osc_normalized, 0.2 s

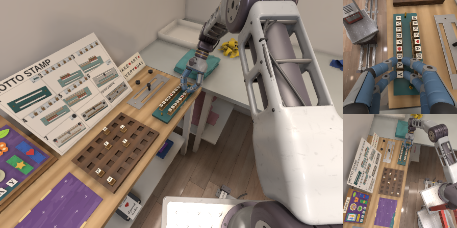R 859 136 34, -47 31 -82, 53 85 1, 7, tips 18 -11 146, 18 12 146, -18 13 147, -18 -14 147. Base. Head 2 52. Camera 278 193 578, 61 2 -79, 4 -100 0

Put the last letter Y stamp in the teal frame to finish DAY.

[0.000, 0.000, -0.006, 0.000, 0.000, 0.000, 0.74, 0.000, -0.041, 0.000, 0.000, 0.036, 0.000, 0.000, 0.036, -0.001, 0.000, -0.031, -0.010, 0.000, 0.000, 0.000, 0.000, 0.000]
